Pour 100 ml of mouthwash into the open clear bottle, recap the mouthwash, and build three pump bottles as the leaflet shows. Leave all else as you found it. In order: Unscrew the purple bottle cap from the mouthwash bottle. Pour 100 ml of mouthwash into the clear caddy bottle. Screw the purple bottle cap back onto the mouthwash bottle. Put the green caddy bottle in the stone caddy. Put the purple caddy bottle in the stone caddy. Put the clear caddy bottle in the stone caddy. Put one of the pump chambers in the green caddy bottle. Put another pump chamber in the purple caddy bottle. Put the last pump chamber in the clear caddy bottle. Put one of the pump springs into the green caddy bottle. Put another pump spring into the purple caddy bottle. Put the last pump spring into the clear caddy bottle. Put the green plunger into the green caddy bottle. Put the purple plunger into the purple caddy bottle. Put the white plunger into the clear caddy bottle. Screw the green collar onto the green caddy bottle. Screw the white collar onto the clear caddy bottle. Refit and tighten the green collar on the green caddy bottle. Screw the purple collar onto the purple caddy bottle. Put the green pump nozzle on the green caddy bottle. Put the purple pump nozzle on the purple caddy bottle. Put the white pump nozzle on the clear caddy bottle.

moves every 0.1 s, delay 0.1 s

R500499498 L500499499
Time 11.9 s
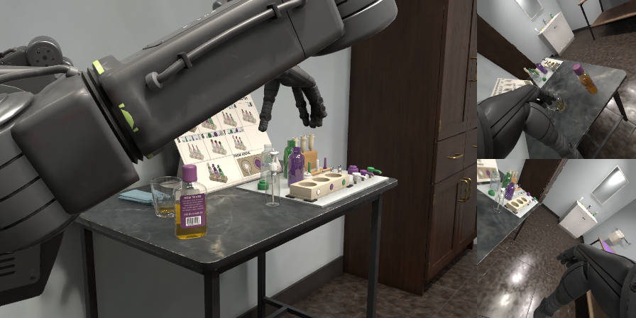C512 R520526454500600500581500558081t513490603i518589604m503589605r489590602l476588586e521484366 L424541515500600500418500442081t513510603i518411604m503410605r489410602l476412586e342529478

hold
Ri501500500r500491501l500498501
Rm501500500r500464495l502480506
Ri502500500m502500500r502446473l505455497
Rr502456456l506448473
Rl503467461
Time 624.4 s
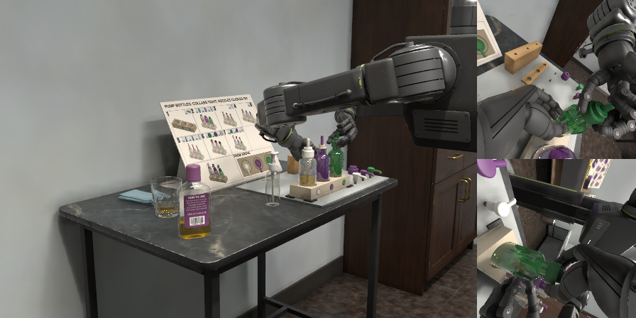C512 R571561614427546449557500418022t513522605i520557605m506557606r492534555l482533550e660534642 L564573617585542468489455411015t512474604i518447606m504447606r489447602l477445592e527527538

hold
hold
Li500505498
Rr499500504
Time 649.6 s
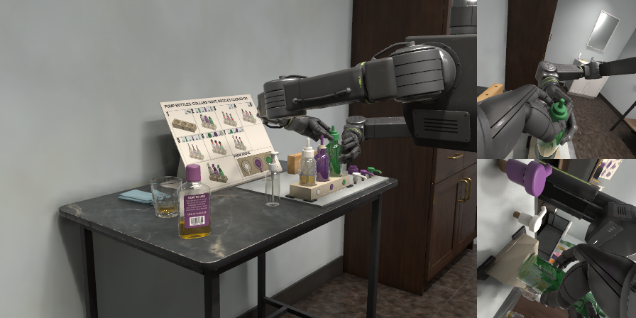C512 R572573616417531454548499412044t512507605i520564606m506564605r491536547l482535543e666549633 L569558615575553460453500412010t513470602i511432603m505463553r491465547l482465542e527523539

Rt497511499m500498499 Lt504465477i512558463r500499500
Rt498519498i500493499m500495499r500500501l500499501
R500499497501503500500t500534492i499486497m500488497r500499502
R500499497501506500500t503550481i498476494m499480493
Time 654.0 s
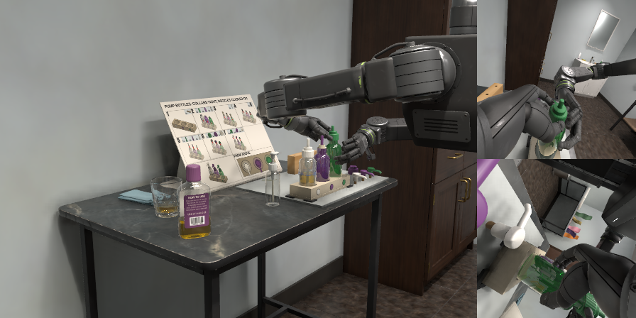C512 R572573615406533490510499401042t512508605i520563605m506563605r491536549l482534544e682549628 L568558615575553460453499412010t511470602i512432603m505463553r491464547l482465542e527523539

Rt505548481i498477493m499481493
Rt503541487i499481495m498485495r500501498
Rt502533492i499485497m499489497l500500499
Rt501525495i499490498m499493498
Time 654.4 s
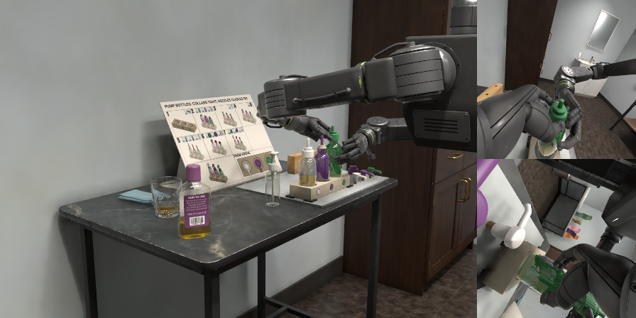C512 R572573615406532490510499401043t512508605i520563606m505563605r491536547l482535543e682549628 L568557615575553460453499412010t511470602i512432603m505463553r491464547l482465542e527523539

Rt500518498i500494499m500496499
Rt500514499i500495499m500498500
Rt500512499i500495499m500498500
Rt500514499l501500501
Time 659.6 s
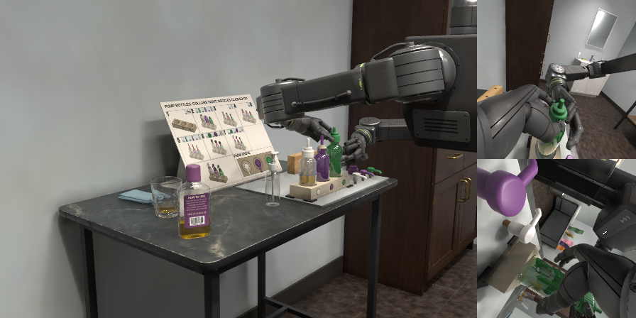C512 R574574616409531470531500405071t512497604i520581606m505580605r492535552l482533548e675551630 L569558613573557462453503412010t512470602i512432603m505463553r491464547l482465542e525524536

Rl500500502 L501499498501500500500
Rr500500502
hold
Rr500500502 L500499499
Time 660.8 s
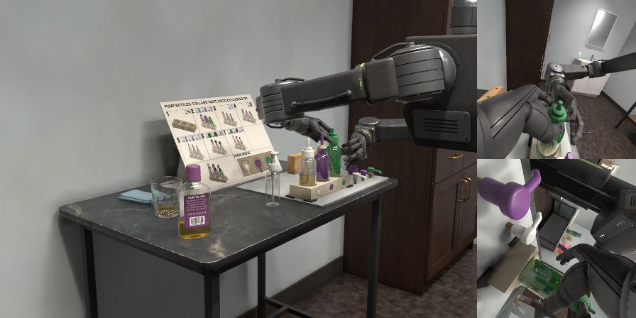C512 R576573617410530469533500405081t512490603i518588605m503589606r490541590l480550590e676550630 L569559613573558463453502412013t508476603i512438602m505463553r491464547l482465542e525524536

Rr499551511l497533498 Lt512455470i511550471
Rr499552506l500513495 Lt512451468
Rr501529496l500506497
Rr500505499 Lt510460473i511551465
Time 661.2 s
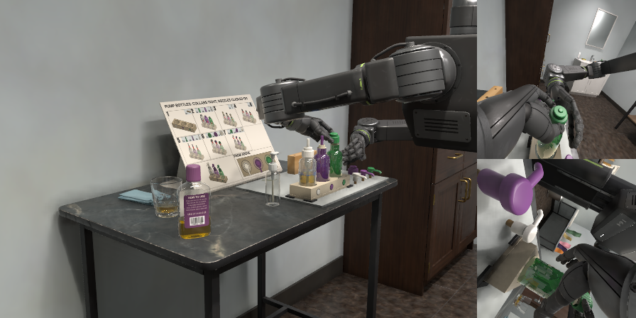C512 R574574616410530469533500405081t512490603i517585605m503589606r489596600l477585587e674551630 L569558613573557463453503412008t509469601i512435604m505463553r491464547l482465542e525524536

Rr500495501l500502499 Lt509465476i512555462
Rr500493502 Lt508467478
hold
Rl500501499
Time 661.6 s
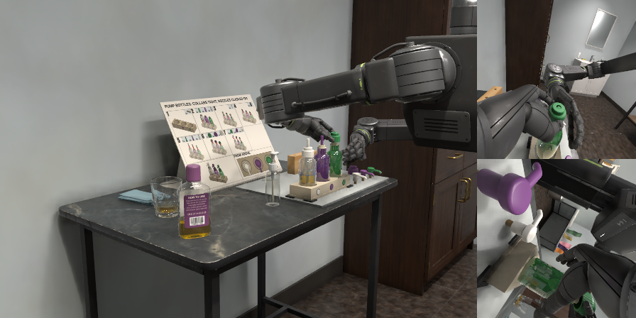C512 R574574616410530469533500405081t512490603i517585605m503589606r490591602l477587586e675551630 L570558613573557463452503412008t510468601i512432603m505463553r491464547l482465542e525524536

hold
Rl500501500
hold
hold
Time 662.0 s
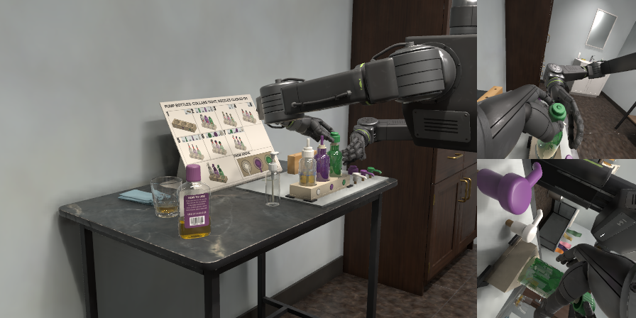C512 R574574616410530469533500405081t512490603i517585605m503589606r490590602l476588585e675551630 L569558613573557463453503412010t510469602i512431603m505463553r491464547l482465542e525524536

hold
Lt507466478
hold
hold
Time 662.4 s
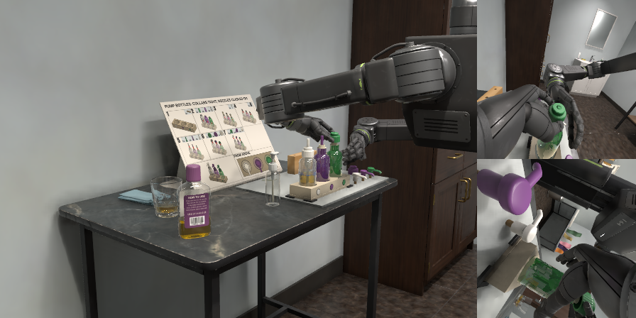C512 R574574616410530469533500405081t512490603i517585605m503589606r490590602l477588586e675551630 L569558613573557463453503412010t509469602i512431603m505463553r491464547l482465542e525524536

hold
hold
hold
hold
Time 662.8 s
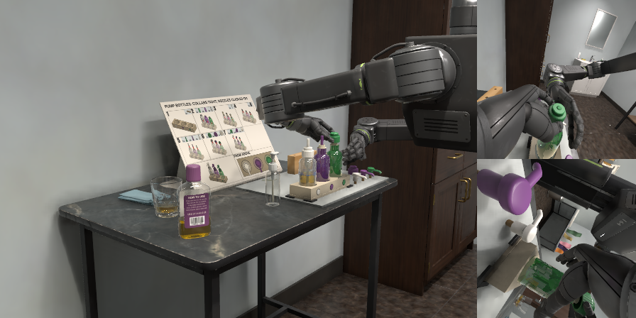C512 R574574616410530469533500405081t512490603i517585605m503589606r490590602l477588586e675551630 L569558613573557463453503412010t509469602i512431603m505463553r491464547l482465542e525524536

hold
Lt507466479i511559463
hold
hold
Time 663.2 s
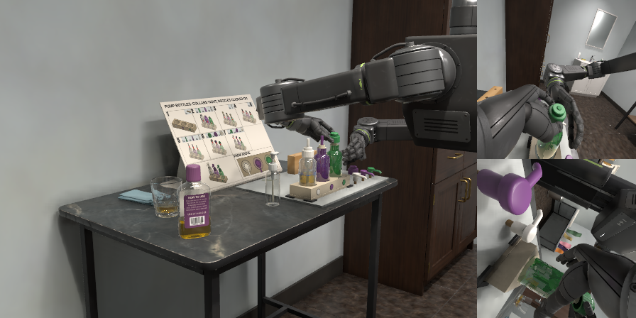C512 R574574616410530469533500405081t512490603i517585605m503589606r490590602l477588586e675551630 L569558613573557463453503412009t506469601i513431603m505463553r491464547l482465542e525524536

hold
hold
hold
Lt514467480i509557463
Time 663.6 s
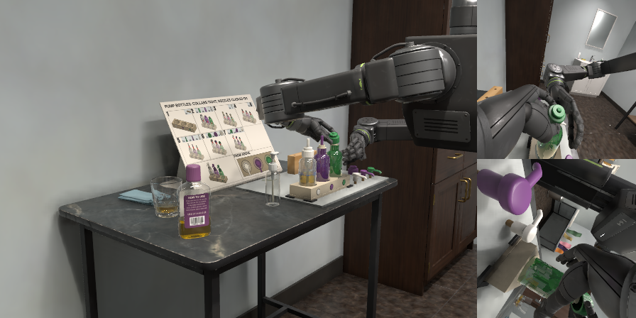C512 R574574616410530469533500405081t512490603i517585605m503589606r490590602l477588586e675551630 L569558613573557463453503412009t503468601i514432603m505463553r491464547l482465542e525524536

hold
hold
hold
hold
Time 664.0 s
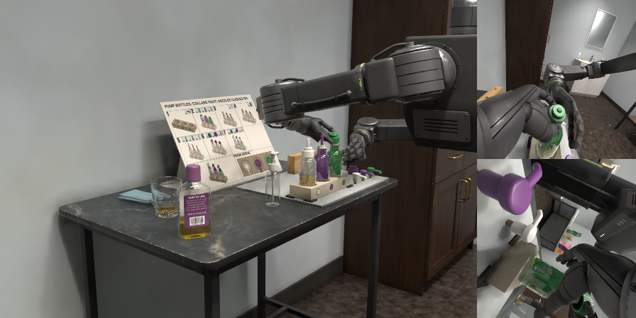C512 R574574616410530469533500405081t512490603i517585605m503589606r490590602l477588586e675551630 L569558613573557463453503412009t504469601i514433603m505463553r491464547l482465542e525524536

Lt514466479
hold
hold
hold
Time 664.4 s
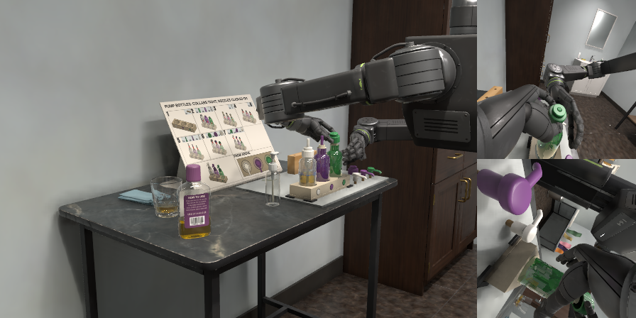C512 R574574616410530469533500405081t512490603i517585605m503589606r490590602l477588586e675551630 L569558613573557463453503412010t509470602i514432603m505463553r491464547l482465542e525524536

hold
hold
hold
hold
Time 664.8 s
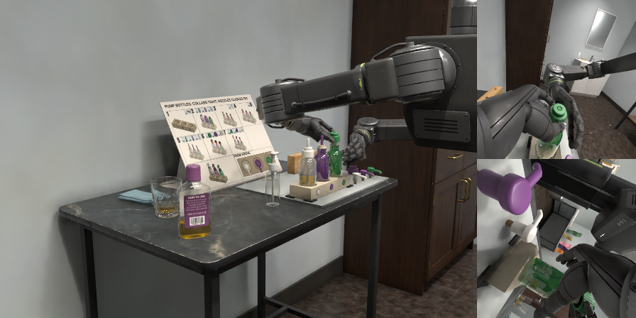C512 R574574616410530469533500405081t512490603i517585605m503589606r490590602l477588586e675551630 L569558613573557463453503412010t511470602i513432602m505463553r491464547l482465542e525524536

hold
hold
hold
Lt506465478
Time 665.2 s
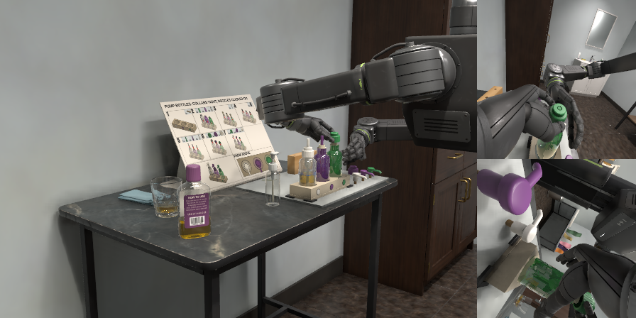C512 R574574616410530469533500405081t512490603i517585605m503589606r490590602l477588586e675551630 L569558613573557463453503412011t511471602i513432602m505463553r491464547l482465542e525524536

hold
hold
hold
hold
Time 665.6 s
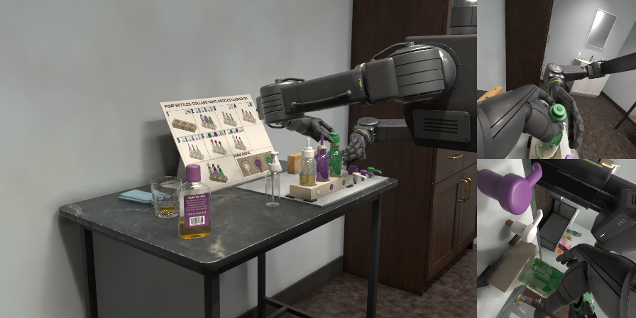C512 R574574616410530469533500405081t512490603i517585605m503589606r490590602l477588586e675551630 L569558613573557463453503412010t508470602i513432602m505463553r491464547l482465542e525524536

hold
hold
hold
hold
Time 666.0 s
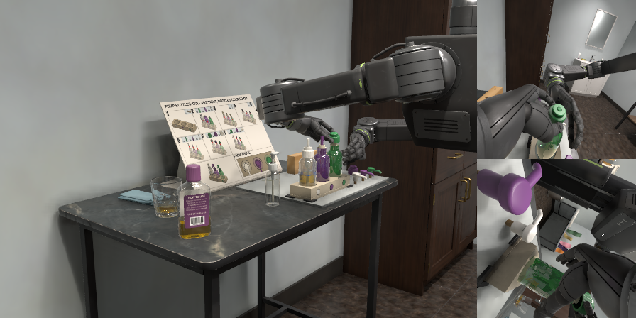C512 R574574616410530469533500405081t512490603i517585605m503589606r490590602l477588586e675551630 L569558613573557463453503412010t508470602i513432602m505463553r491464547l482465542e525524536

hold
Lt509466479
hold
hold
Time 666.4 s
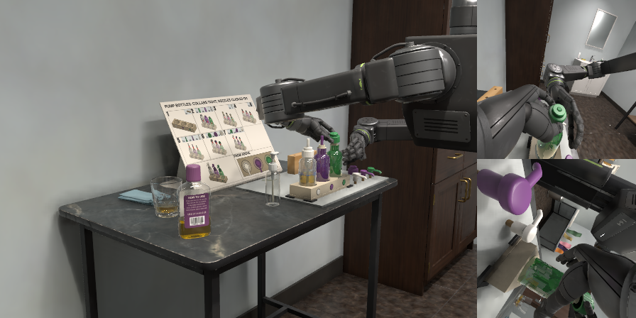C512 R574574616410530469533500405081t512490603i517585605m503589606r490590602l477588586e675551630 L569558613573557463453503412010t507470602i513432602m505463553r491464547l482465542e525524536

hold
hold
hold
hold
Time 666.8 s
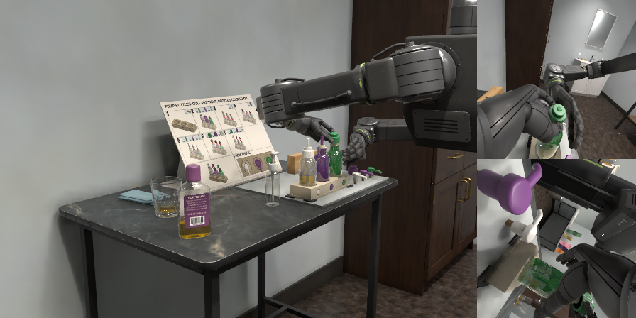C512 R574574616410530469533500405081t512490603i517585605m503589606r490590602l477588586e675551630 L569558613573557463453503412010t507470602i513432602m505463553r491464547l482465542e525524536

hold
hold
hold
hold
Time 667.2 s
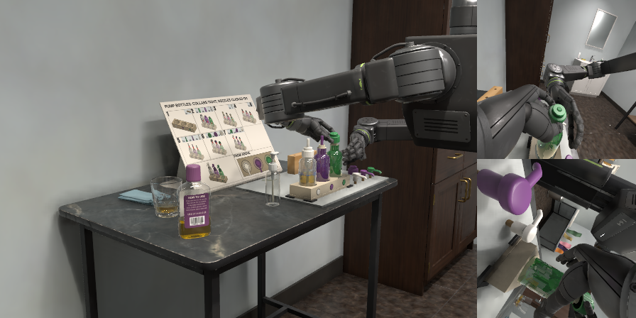C512 R574574616410530469533500405081t512490603i517585605m503589606r490590602l477588586e675551630 L569558613573557463453503412010t507470602i513432602m505463553r491464547l482465542e525524536

hold
hold
hold
Lt510466479i510556463
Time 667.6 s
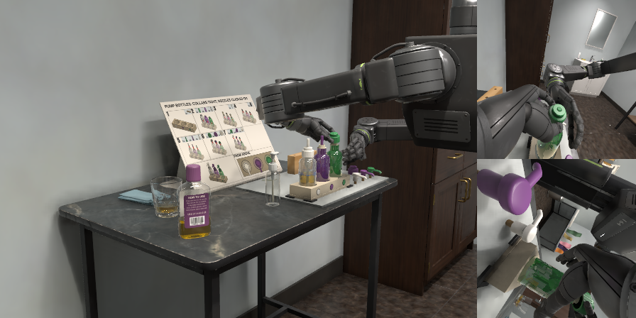C512 R574574616410530469533500405081t512490603i517585605m503589606r490590602l477588586e675551630 L569558613573557463453503412010t507470602i513432602m505463553r491464547l482465542e525524536

hold
hold
hold
hold
